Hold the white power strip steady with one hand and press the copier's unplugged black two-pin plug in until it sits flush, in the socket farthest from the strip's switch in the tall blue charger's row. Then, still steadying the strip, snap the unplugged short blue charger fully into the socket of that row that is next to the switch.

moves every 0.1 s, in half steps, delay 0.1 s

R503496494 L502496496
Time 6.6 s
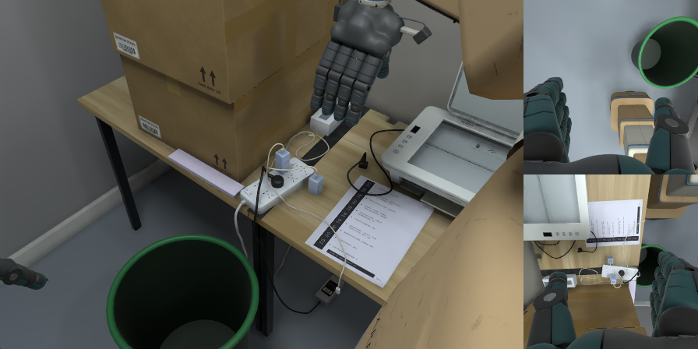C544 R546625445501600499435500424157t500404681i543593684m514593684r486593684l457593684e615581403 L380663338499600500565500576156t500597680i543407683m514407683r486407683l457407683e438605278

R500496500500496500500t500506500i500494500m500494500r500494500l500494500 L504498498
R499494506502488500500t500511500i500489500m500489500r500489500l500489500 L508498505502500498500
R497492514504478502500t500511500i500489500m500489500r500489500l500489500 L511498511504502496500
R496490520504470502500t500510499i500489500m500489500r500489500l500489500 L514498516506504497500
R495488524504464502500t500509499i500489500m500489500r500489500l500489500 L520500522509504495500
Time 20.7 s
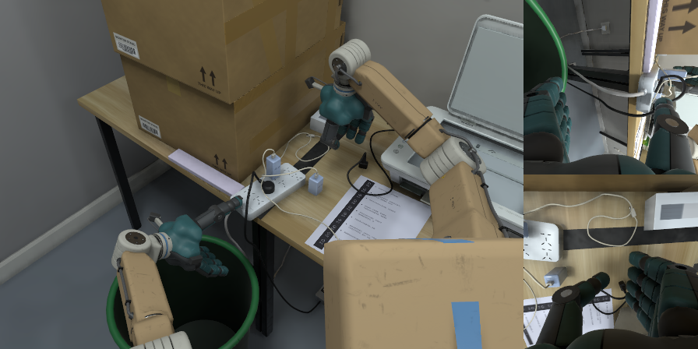C544 R552692484506599514562485577032t500485680i543542683m514542683r486542683l457542683e601654415 L469724429566549557537413532156t500597680i543407683m514407683r486407683l457407683e458669317

R579500480501490490500 L503492488
R548498485501494494500
hold
hold
L503492486
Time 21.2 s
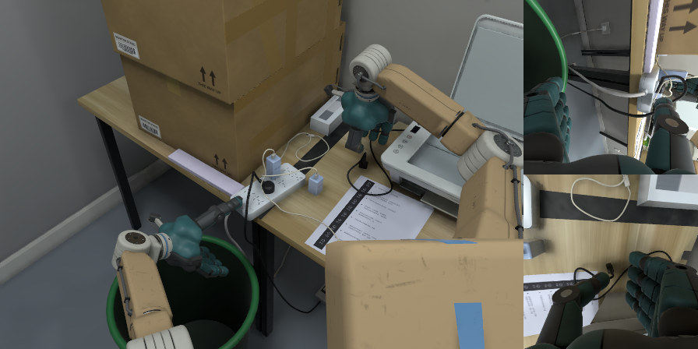C544 R563693482510598516557481580032t500485680i543542683m514542683r486542683l457542683e611647411 L468725429566549557537413532156t500597680i543407683m514407683r486407683l457407683e457667318

hold
hold
hold
hold
R513496493498496498500t500487500i500494500m500494500r500494500l500494500 L505494486
R523494492494494495500i500489500m500489500r500489500l500489500 L505494486500498502500
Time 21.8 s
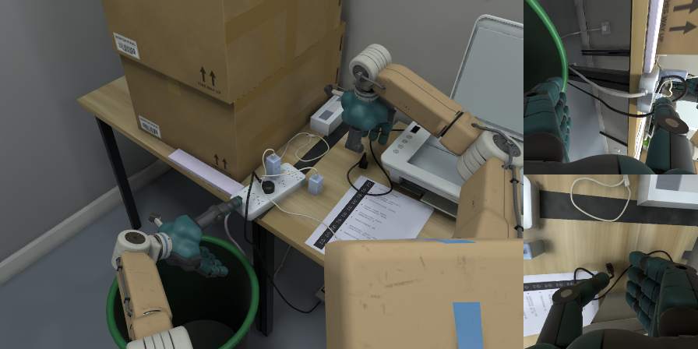C544 R563693482510598515557482580032t500484680i543542683m514542683r486542683l457542683e612647411 L468724429566549557537413532156t500597680i543407683m514407683r486407683l457407683e457668318

R531494491492492495500i500488500m500488500r500488500l500488500
R531494491494490495500i500488500m500488500r500488500l500488500 L505494488
R529500493497492494500t500500499i500502500m500502500r500502500l500502500 L505494490
R521508494496496496500t500498500i500499500m500499500r500499500l500499500
R511520495t500499500i500499500m500499500r500499500l500499500 L503494488500498502500
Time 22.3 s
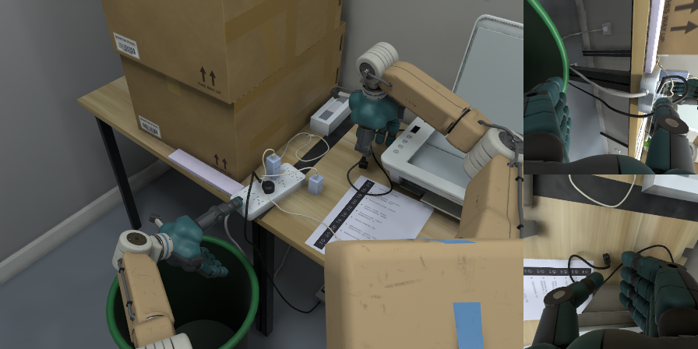C544 R570693480514598511550484585030t500473680i543529684m514529684r486529684l457529684e613645410 L468725429565550557537413533156t500597680i543407683m514407683r486407683l457407683e458671317

R505530494500502500500t500503499i500495499m500495499r500495499l500495499 L505494488
R503536494500504500500t500508498i500494499m500494499r500494499l500494499 L507496489
R502534496500508500500t500510497i500495499m500495499r500495499l500495499 L505494490
R502530496502510500500t500497501i500499501m500499501r500499501l500499501
R500524496502510500500i500500501m500500501r500500501l500500501 L503496488500498502500
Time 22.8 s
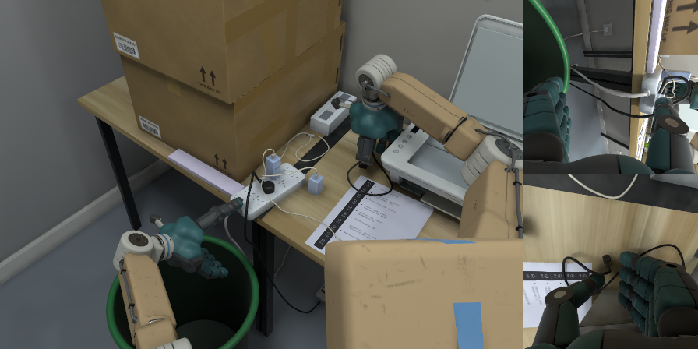C544 R571703480515599509553485583020t500479678i543525683m514525683r486525683l457525683e613651409 L468725429564551557538414533156t500597680i543407683m514407683r486407683l457407683e458673316

R500518496500510500500
R498514496500508500500t500495501
R500508498
R500504498502502500500
R500500496t500499500 L505494490
